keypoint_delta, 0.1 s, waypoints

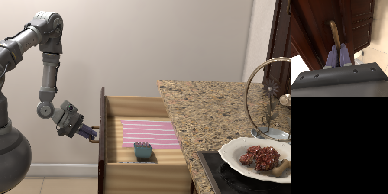R -177 733 1546, 86 51 8, -51 86 -5, 11. Camera 785, 2 33 94, 100 -6 0

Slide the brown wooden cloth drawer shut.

R537500504495508499506489501
